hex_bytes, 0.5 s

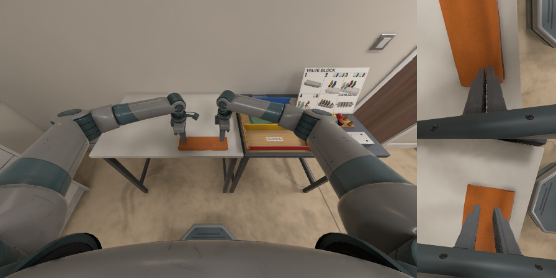R 78 640 508, 0 100 -1, 0 -1 -100, 23. L -140 639 489, 0 100 0, 0 0 -100, 3. Base. Head 0 52. Camera 687, 0 79 61, 100 0 0

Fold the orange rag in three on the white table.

7FA7FE9468168017E3D117F27889628107FF7FFF28800800800800800
